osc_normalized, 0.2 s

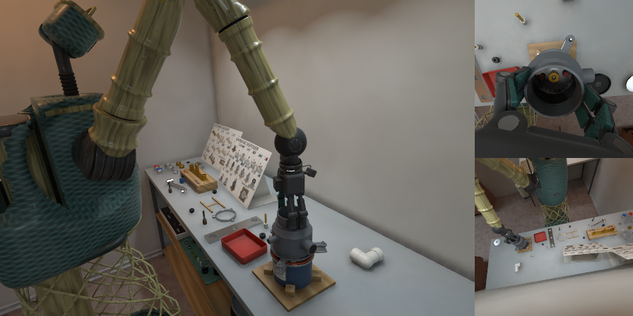R 461 -555 231, 0 0 -100, -51 -86 0, 87. Base. Camera -88 -1032 667, 57 75 -32, 78 -62 -7

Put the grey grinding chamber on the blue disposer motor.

[0.002, -0.002, -0.038, 0.000, 0.000, 0.000, -0.25, 0.000, 0.000, 0.000]
